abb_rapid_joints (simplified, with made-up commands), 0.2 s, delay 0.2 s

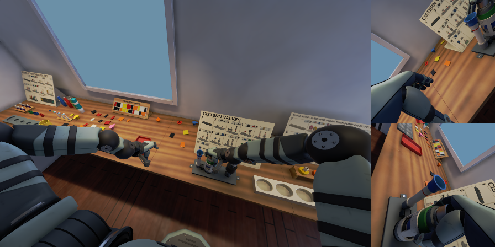R joints 115 5 27 101 2 11 -44, 509 -14 126, 0 0 -100, 71 71 0, 57, tips 14 6 105, 18 76 105, 3 76 106, -11 70 103. L joints 148 64 14 135 35 27 -45, 416 288 192, 0 -1 -100, -100 9 0, 81, tips 13 10 103, 18 -89 104, 3 -89 105, -11 -90 102. Torso joints 834. Base. Head 16 44. Camera 134 23 751, 69 20 -70, 28 -96 0
T_ROB_R: MoveAbsJ [115.2,5.2,27.2,100.8,2.0,11.3,-44.0], v10, fine, tool0;
T_ROB_R: g_MoveTo 56.9;
T_ROB_R: Set_thumb [14.0,6.4,104.9];
T_ROB_R: Set_index [17.9,76.0,105.5];
T_ROB_R: Set_middle [2.8,75.7,105.5];
T_ROB_R: Set_ring [-10.9,69.9,102.6];
T_ROB_L: MoveAbsJ [147.7,64.2,13.8,135.2,34.6,26.6,-45.1], v10, fine, tool0;
T_ROB_L: g_MoveTo 80.6;
T_ROB_L: Set_thumb [12.6,10.3,103.3];
T_ROB_L: Set_index [17.8,-89.0,104.3];
T_ROB_L: Set_middle [3.4,-89.5,105.3];
T_ROB_L: Set_ring [-10.6,-90.1,102.1];
Set_torso [833.7];
Set_base [0.0,0.0,0.0];
Set_head [16.0,43.9];

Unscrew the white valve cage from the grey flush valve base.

T_ROB_R: MoveAbsJ [112.5,-7.7,41.4,98.6,48.3,19.3,19.6], v300, fine, tool0;
T_ROB_R: g_MoveTo 67.8;
T_ROB_R: Set_thumb [12.7,0.5,104.3];
T_ROB_R: Set_index [17.4,81.1,105.5];
T_ROB_R: Set_middle [3.3,80.6,105.6];
T_ROB_R: Set_ring [-10.9,78.7,102.6];
T_ROB_L: MoveAbsJ [147.6,64.1,13.9,135.1,34.6,26.5,-45.0], v10, fine, tool0;
Set_base [0.1,0.2,0.0];
